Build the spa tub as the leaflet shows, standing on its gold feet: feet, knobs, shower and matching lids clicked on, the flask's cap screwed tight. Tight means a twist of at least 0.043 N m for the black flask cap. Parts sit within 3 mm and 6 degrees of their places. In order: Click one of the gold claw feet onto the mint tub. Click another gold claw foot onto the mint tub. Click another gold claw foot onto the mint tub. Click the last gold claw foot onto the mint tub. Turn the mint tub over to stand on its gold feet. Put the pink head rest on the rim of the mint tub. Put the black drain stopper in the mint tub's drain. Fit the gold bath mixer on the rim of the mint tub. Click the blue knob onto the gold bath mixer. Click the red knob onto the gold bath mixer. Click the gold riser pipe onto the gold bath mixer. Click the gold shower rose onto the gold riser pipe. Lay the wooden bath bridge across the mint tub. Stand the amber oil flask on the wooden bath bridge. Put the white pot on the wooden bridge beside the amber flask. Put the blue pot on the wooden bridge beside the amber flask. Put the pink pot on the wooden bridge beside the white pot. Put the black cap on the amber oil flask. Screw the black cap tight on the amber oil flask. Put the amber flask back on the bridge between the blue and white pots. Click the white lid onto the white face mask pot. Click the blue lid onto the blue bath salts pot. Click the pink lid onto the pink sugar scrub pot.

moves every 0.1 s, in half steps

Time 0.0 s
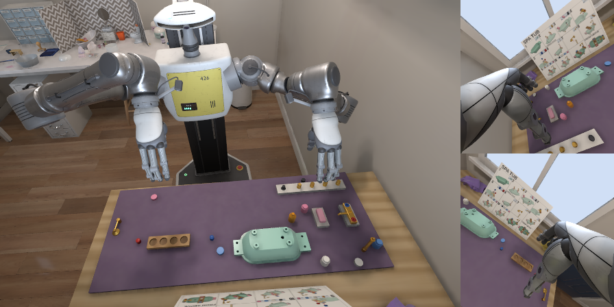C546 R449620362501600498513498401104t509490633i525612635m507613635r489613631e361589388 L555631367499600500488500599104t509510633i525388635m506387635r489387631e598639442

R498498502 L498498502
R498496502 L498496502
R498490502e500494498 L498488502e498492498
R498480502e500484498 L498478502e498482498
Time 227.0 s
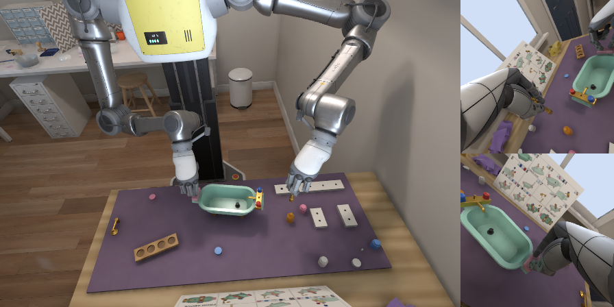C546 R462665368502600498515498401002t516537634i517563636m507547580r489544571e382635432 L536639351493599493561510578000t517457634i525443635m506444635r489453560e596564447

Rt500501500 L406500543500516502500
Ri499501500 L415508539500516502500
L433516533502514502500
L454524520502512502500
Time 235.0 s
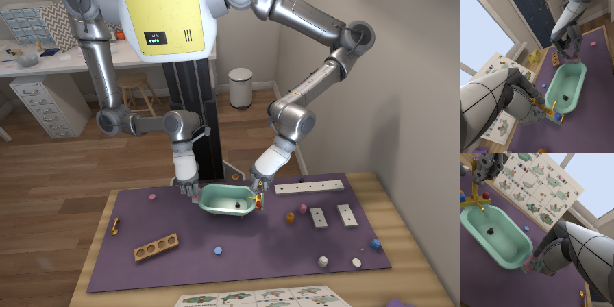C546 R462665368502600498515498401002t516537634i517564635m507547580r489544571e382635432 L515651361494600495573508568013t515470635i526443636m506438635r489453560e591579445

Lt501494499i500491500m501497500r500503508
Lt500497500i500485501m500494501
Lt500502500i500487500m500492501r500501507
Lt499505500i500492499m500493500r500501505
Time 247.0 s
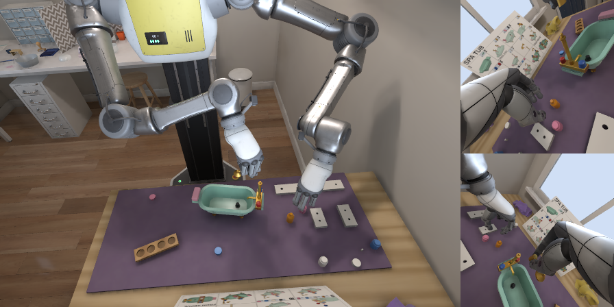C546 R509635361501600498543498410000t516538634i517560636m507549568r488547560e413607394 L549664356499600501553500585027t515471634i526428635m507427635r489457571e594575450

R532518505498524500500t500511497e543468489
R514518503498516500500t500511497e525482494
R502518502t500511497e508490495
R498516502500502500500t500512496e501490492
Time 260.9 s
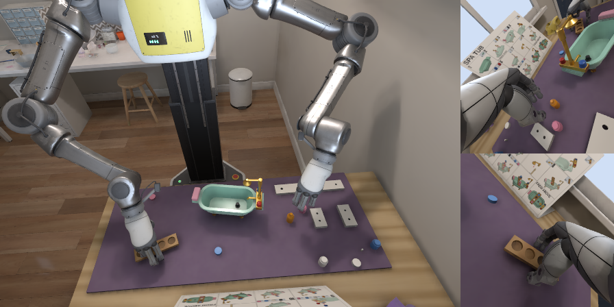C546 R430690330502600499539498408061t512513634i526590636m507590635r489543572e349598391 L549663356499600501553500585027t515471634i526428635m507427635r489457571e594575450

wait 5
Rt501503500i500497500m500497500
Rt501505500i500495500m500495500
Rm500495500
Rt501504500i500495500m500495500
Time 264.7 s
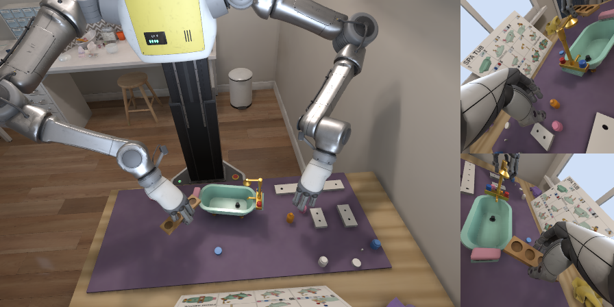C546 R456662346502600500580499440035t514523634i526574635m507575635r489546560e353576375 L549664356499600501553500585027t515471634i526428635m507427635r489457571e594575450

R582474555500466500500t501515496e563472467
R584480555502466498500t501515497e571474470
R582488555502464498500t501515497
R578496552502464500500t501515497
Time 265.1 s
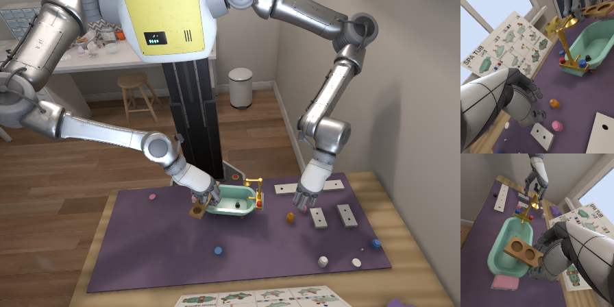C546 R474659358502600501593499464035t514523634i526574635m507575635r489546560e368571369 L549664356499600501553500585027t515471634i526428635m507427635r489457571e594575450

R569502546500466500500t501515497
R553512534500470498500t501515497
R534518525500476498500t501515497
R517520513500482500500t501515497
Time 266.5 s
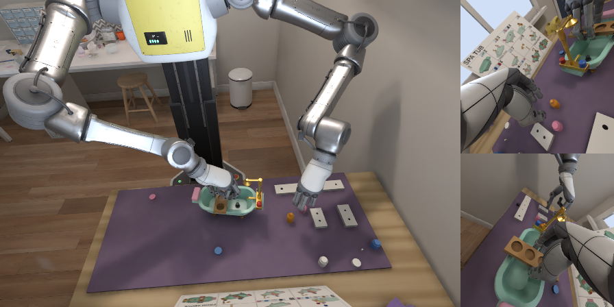C546 R485667364502600502599498487035t514523634i526574635m506575635r489546560e383571367 L549663356499600501553500585027t515471634i526428635m507427635r489457571e594575450

Rt501515497
Rt501515497
Rt501515497
R498502502t501515497
R500508504t501515497
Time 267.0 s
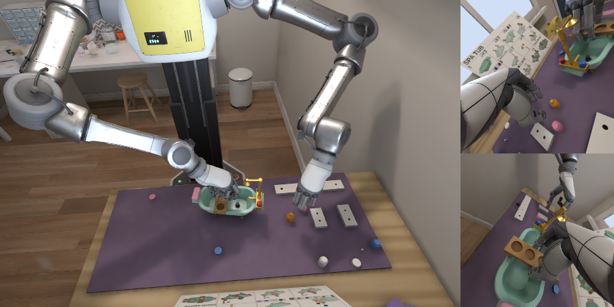C546 R485668364502600502599498487035t514523634i527574635m506575635r489546560e383571367 L549663356499600501553500585027t515471634i526428635m507427635r489457571e594575450

R500508506500502498500t501515497
R500506504t501515497
Rt501515497
R500502502t501515497
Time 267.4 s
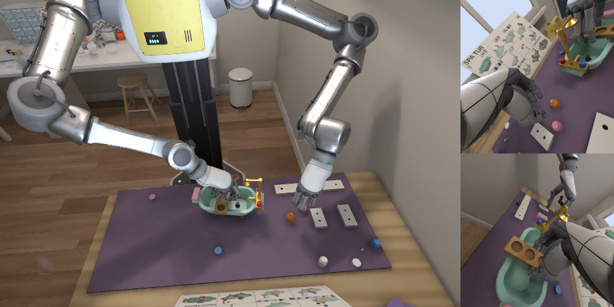C546 R485669365503600502599498486035t514523634i527574635m506575635r489546560e383574368 L549663356499600501553500585027t515471634i526428635m507427635r489457571e594575450

Rt501515497
R498500504t501515497
Rt501515497
R496500502t501515497
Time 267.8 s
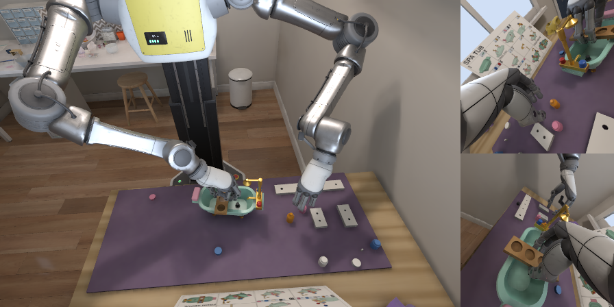C546 R485669365503600502599498486035t514523634i527574635m506575635r489546560e383574368 L549663356499600501553500585027t515471634i526428635m507427635r489457571e594575450

Rt501515497
R496500500t501515497
Rt501515497
R498498502t501515497
R500498504t501515497
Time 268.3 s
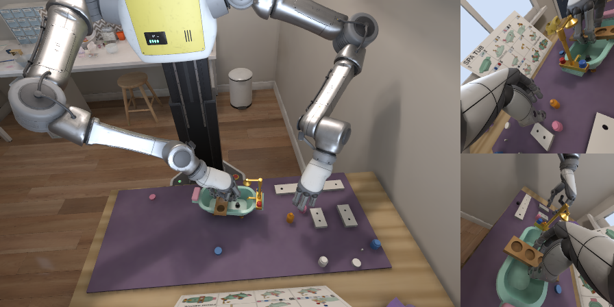C546 R485670364503600502599498486035t514523634i527574635m506575635r489546560e383574368 L549663356499600501553500585027t515471634i526428635m507427635r489457571e594575450

Rt501515497
Rt501515497i498492498
Rt501515497
Rt501515497
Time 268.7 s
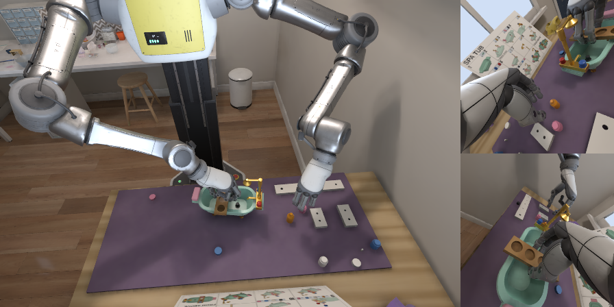C546 R485670365503600502599498486035t514523634i526574635m506575635r489546560e383574368 L549663356499600501553500585027t515471634i526428635m507427635r489457571e594575450

R498500502t501515497
R498502502t501515497
R498502502t501515497
R498502502t501515497
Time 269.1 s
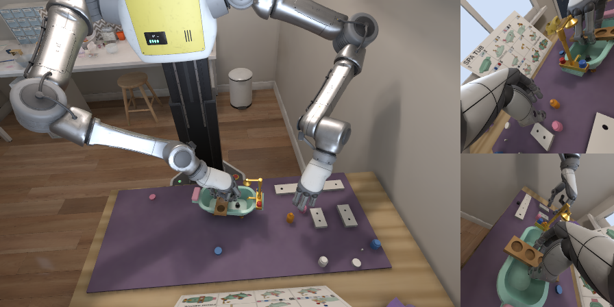C546 R485671365503600502599498486035t514523634i526574635m506575635r489546560e383575368 L549663356499600501553500585027t515471634i526428635m507427635r489457571e594575450

R498502502t501515497
Rt501515497
Rt501515497
Rt501515497
Rt501515497
Rt501515497
Rt500515497
Rt500508499i500496499m500497499 Lt500503500i500497500m500497500
Rt500501500i500499500m500499500 Lt499506500i500493500m500493500
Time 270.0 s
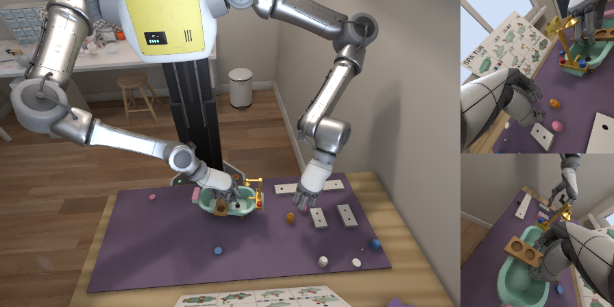C546 R485671365503600502599498486036t514523634i526574635m506575635r489546560e383575369 L549663356499600501553500585029t515472634i526427635m507427635r489457571e594575450

Rt500499500i500501500m500501500 Lt499507500i500493500m500493500
hold
Rt500500499i500501500m500501500
Rt500499500i500501500m500502500
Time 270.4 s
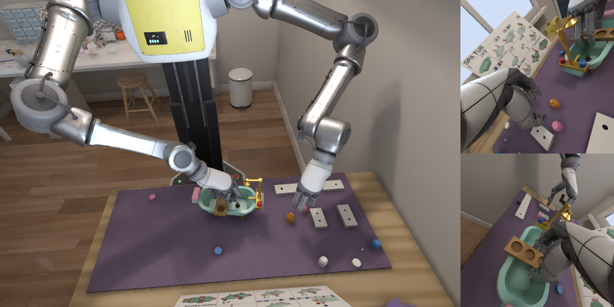C546 R485671365503600502599498486039t514521634i526576635m506577635r489546560e383575369 L549663356499600501553500585042t514478634i526420635m507420635r489457571e594575450

Rt499496500i500505500m500505500r500500501
Rt499492500i500510500m500509500r500498505
Rt499493500i500510500m500509500r500499506
Rt499496500r500499506
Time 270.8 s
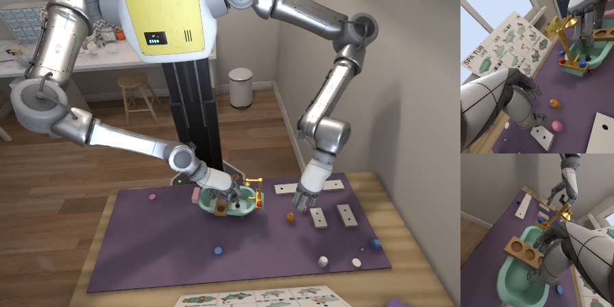C546 R485671365503600502599498486056t513514634i526586636m507586635r489545565e383575369 L549663356499600501553500585042t514478634i526420635m507420635r489457571e594575450

Rt500499500r500499506
Rr500499505
Rt500501500 L496494502500498500500
L492488499500496500500
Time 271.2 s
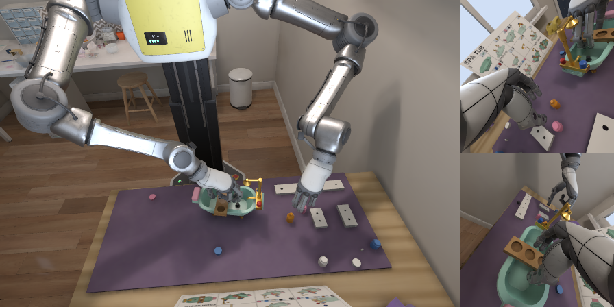C546 R485671365503600502599498486057t513514634i526587636m507587635r489544571e383575369 L549663356499600501552500585042t514478634i526420635m507420635r489457571e594575450

L482496495498494500500
L473514490498494500500
R498494502 L471534488498494500500
R498484502 L477550490498492500500
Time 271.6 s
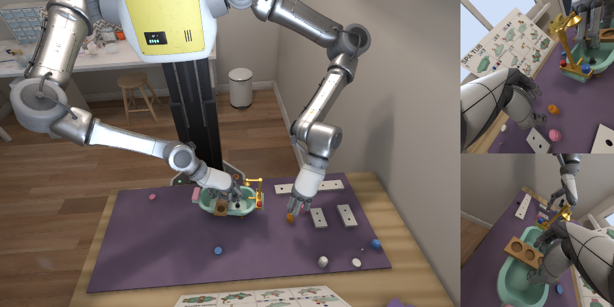C546 R485670365503600502599498486057t513514634i526587636m507587635r489544571e383575368 L544668353499600500548501588042t514478634i526420635m507420635r489457571e591582450

R494468504 L484552495498492500500
R488454505 L490542499498494500500
R467454509 L494528502
R437466515e446464494 L496518502
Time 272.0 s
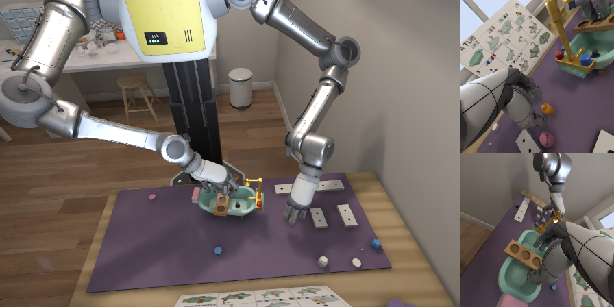C546 R480662366503600502599497486057t513514634i526587636m507587635r489544571e379569367 L542676352499600499545501589042t514478634i526420635m507420635r489457571e586592450

R412482519e428474502 L498510502
R400496520500498502500e415488513 L498504502
R398506522e412498521
R398514522e414500527
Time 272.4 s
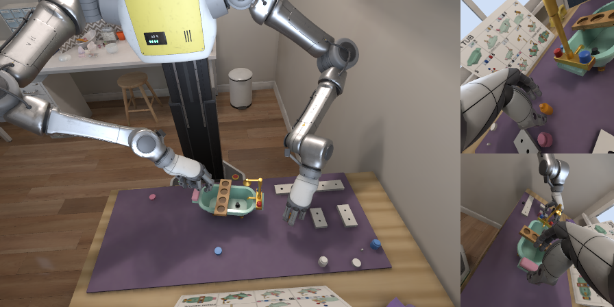C546 R459661370502600501599498487057t513514634i526587636m507587635r489544571e360567370 L542678352499600499545501589042t514478634i526420635m507420635r489457571e585593450

R406518519e424500528
R418518518e436500527
R437518515e454502522
R457518509e473504516
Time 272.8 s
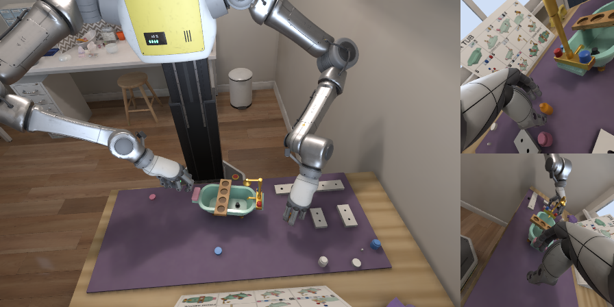C546 R444665373502600501599498487057t513514634i526587636m507587635r489544571e345568376 L542678352499600499545501589042t514478634i526420635m507420635r489457571e585593450

R477512506e487506509
R492504505e498502502
Re504496496
hold
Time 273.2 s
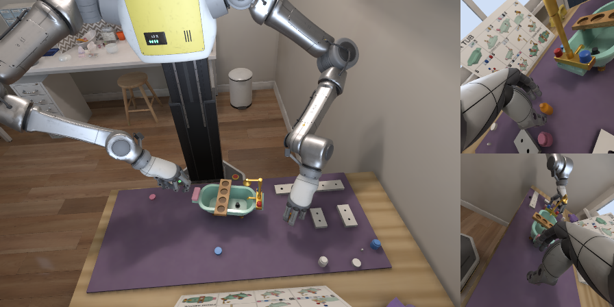C546 R442666373502600502599498487057t513514634i526587636m507587635r489544571e343568377 L542678352499600499545501589042t514478634i526420635m507420635r489457571e585593450

R498500502
L496506502
L496518504
L496526504
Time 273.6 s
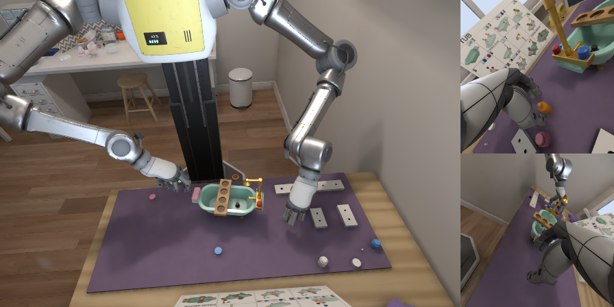C546 R442667373502600502599498487057t513514634i526587636m507587635r489544571e343568377 L542681353499600499545501589042t514478634i526420635m507420635r489457571e585594450

L496524502
L498518502
L498512502
L498508502
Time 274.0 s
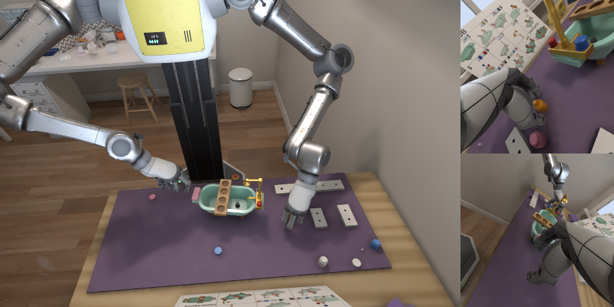C546 R442667373502600502599498487057t513514634i526587636m507587635r489544571e343568377 L542685352499600499545501589042t514478634i526420635m507420635r489457571e583597450

L498504502
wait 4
L498498502
hold
hold
Lt501495500i500503500m500504500
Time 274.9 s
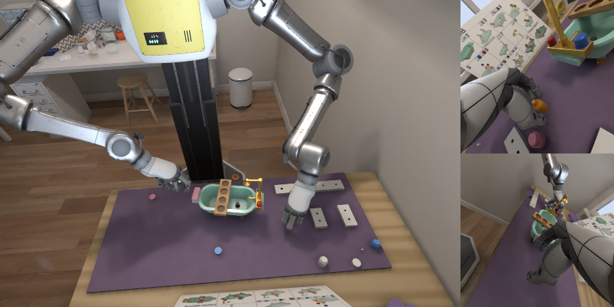C546 R442667373502600502599498487057t513514634i526587636m507587635r489544571e343568377 L542685352499600499545501589042t514478634i526420635m507420635r489457571e582597450

Lt501493500i500505500m500505500
Lm500505500
Lt501495500i500505500m500505500
Lt501496500i500505500m500505500
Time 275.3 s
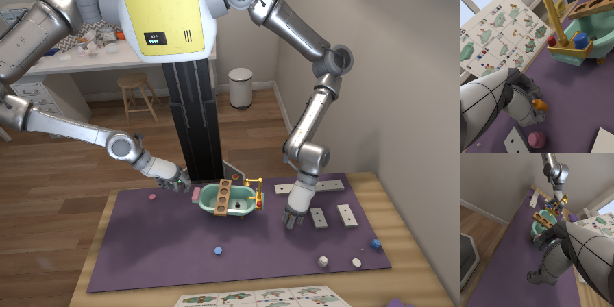C546 R442667373502600502599498487057t513514634i526587636m507587635r489544571e343568377 L542685352499600499545501589030t515471634i526426635m507426635r489457571e582597450

Lt501496500i500505500m500505500
Lt501496500i500505500m500505500
Lt501496500i500505500m500505500
Lt501496500i500505500m500505500
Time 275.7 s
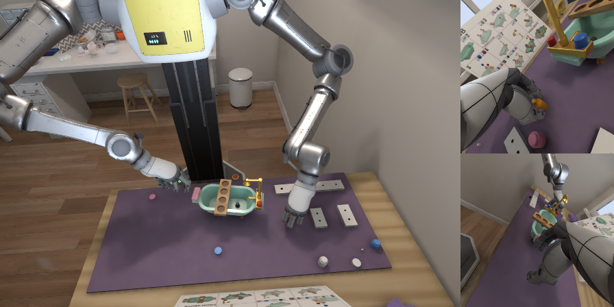C546 R442667373502600502599498487057t513514634i526587636m507587635r489544571e343568377 L542685352499600499545501589019t516467635i526432636m507432636r489457571e582597450

Lt500501500i500505500m500501500
Lt500496499i499501500m500502499r500500499
Lt501491498i499502499m500504498r500499497
Lt501488497i499502499r500500497
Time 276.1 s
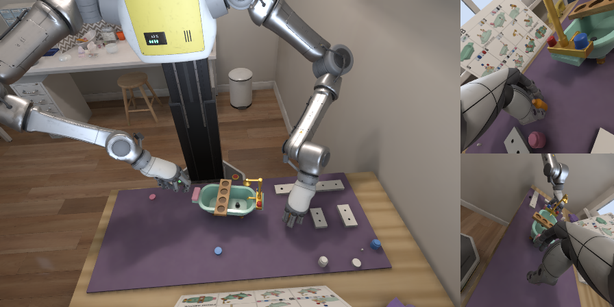C546 R442667373502600502599498487057t513514634i526587636m507587635r489544571e343568377 L542685352499600499545501589018t516467635i526433636m507433636r489456569e582597450

Lt501491497r500500497
Lt501491497i499505498m500505498r500500497
L498494502t501491498r500500497
L498490502t501491498r500500497
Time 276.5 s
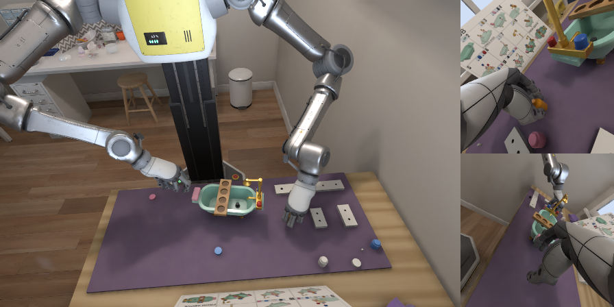C546 R442667373502600502599498487057t513514634i526587636m507587635r489544571e343568377 L542685352499600499545501589017t516466634i526433635m507433635r489456566e582597450

L498482502t501490498r500499497
L498474502t501490497r500499497
L498460502t501489497r500499497
L498446502500500502500t501489497m500506498
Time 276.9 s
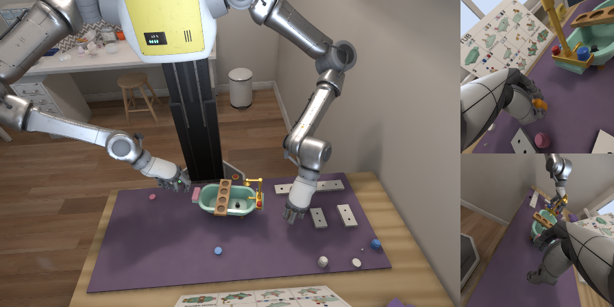C546 R442667373502600502599498487057t513514634i526587636m507587635r489544571e343568377 L542678352499600499545502589017t516466634i526433635m507433635r489455562e584594450

L498428502500502502500t501489497i499505499r500499498
L496414502500506500500t501489497i499506499
L492402503500510500500t501488497r500498499
L486396505500514500500t501488497i499506498
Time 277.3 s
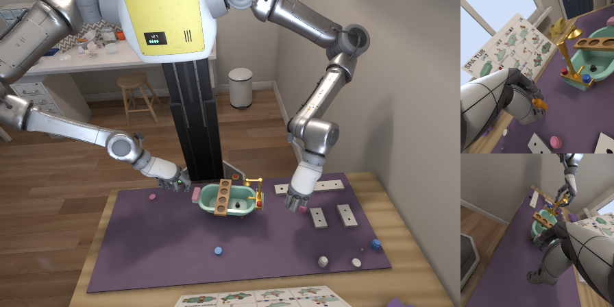C546 R442667373502600502599498487057t513514634i526587636m507587635r489544571e343568377 L541660353499600498549502587017t516466634i526433636m507433636r489454560e591583450

L477396508502516500500t501488497
L471396510502518500500t501488497m499507497
L463398511502518500500t501488496
L453402514500518500500t501488497e512430477
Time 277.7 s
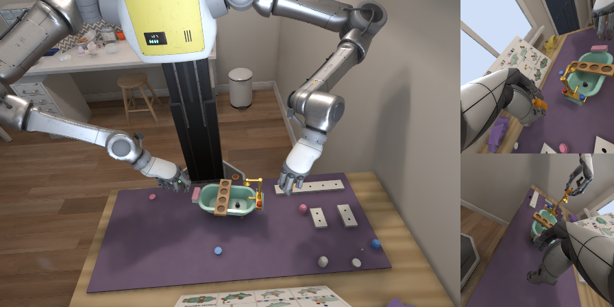C546 R442667373502600502599498487057t513514634i526587636m507587635r489544571e343568377 L534638355499600499560502580016t516466634i526434635m506433635r489453560e596567447

R498498502 L442408517500518500500t501488497m500506498e506442474
L432414519502520500500t501488497e500458470
L424424522502520500500t500488497
L416436525502520500500t500488497
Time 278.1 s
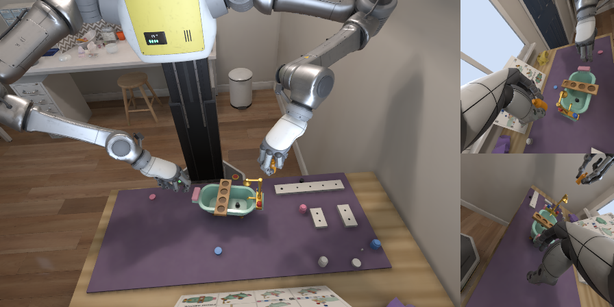C546 R442666373502600502599498487057t513514634i526587636m507587635r489544571e343568377 L520621359499600499571501571016t516466634i526434635m507433636r489453560e597557443

L408454527502522502500t500488497
L399472528502522502500t500488497
L399496528500522500500t500488496
L406524527500524500500t500488496
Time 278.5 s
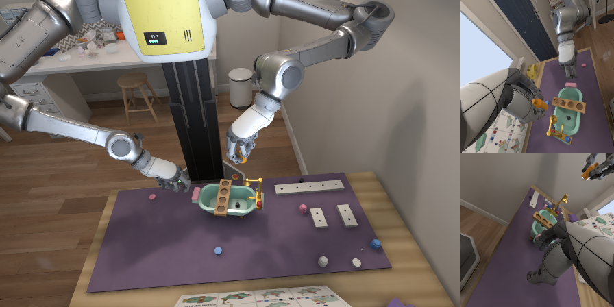C546 R442666373502600502599498487057t513514634i526587636m507587635r489544571e343568377 L499618364499600499581501558016t516466634i526434635m507433636r489453560e593562433

L418552524502524500500t500488496
L436576521502522500500t500488497
L455590516500520500500t500488497
L473598510498518500500t500488497
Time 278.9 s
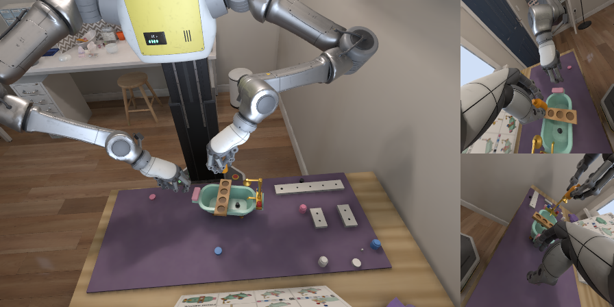C546 R442666373502600502599498487057t513514634i526587636m507587635r489544571e343568377 L487635368500600501590500544016t516466634i526434635m507433636r489453560e585576426

L486598505498514502500t500488497
L494590504t500488497
L498574502500502500500t500488497
L500558502t500488497
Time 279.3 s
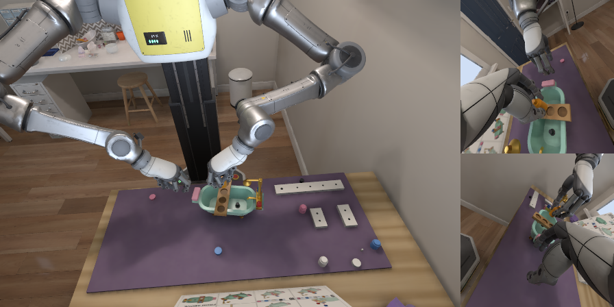C546 R442666373502600502599498487057t513514634i526587636m507587635r489544571e343568377 L486653368499600501592500539016t516466634i526434635m507433636r489453560e580587427

L500540502t500488497
L500524502t500488496
L500514502t500488496
L500506502t500488496
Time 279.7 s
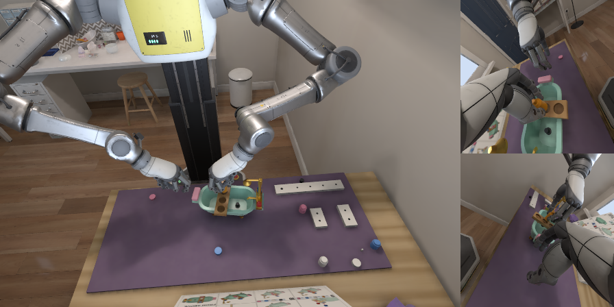C546 R442666373502600502599498487057t513514634i526587636m507587635r489544571e343568377 L486659368499600501592500540016t516466634i526434635m507433636r489453560e579590428

L500502502t500488497
Lt499488497
Lt499488497
Lt499488497
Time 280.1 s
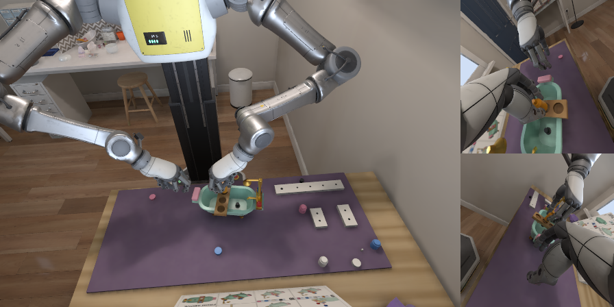C546 R442666373502600502599498487057t513514634i526587636m507587635r489544571e343568377 L486659368499600501592500540016t516466634i526434635m507433636r489453560e578590428

Lt499488497
Lt499488497
Lt499488496
Lt499488496
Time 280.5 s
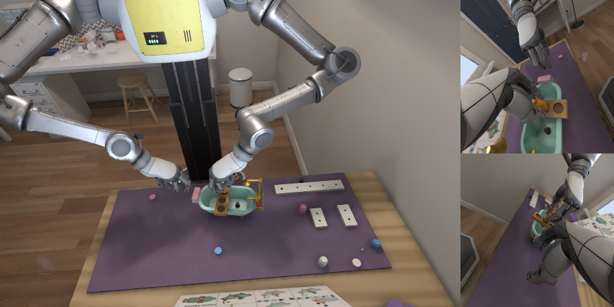C546 R442666373502600502599498487057t513514634i526587636m507587635r489544571e343568377 L486659368499600501592500540016t516466634i526434635m507433636r489453560e579590428

Lt499488496
L500502504t499488497
L498508504t499488497
L498508504t499488497
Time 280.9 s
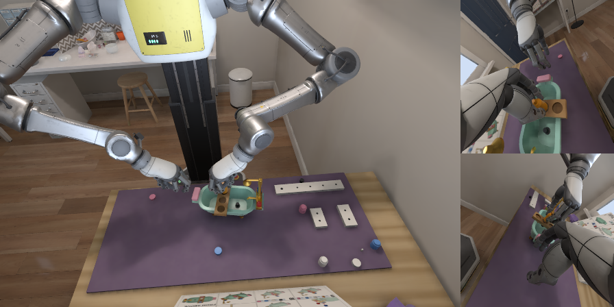C546 R442666373502600502599498487057t513514634i526587636m507587635r489544571e343568377 L486660368499600501592500540016t516466634i526434635m507433636r489453560e578591428

L498506504498500498500t499488497
L498504502t499488497
Lt499488497
Lt499488497
L500500502t499488496
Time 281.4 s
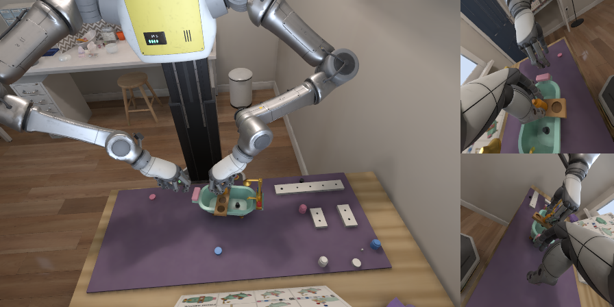C546 R442666373502600502599498487057t513514634i526587636m507587635r489544571e343568377 L486661368500600500592500540016t516466635i526434635m507433636r489453560e578592429

Lt499488496
L500500504t499488496
L498500504t499488497
L496500504t499488497
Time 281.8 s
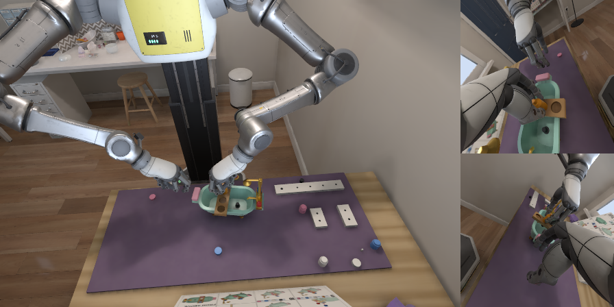C546 R442666373502600502599498487057t513514634i526587636m507587635r489544571e343568377 L486662368500600500592500540016t516466634i526434635m507433636r489453560e578592429

Lt499488497
L500498500t499488497
Lt498488497
L500498502t498488497
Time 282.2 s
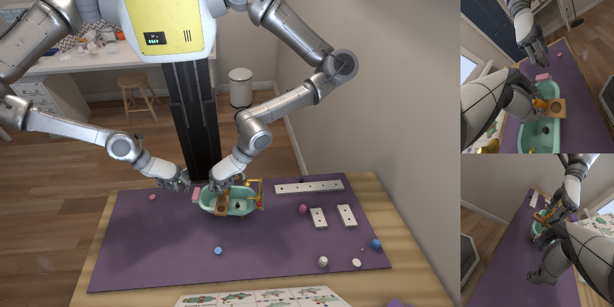C546 R442666373502600502599498487057t513514634i526587636m507587635r489544571e343568377 L486662368500600500592500540016t516466635i526434635m507433636r489453560e578592429

Lt498488496
Lt498488496
Lt498488496
L498500502t498488497
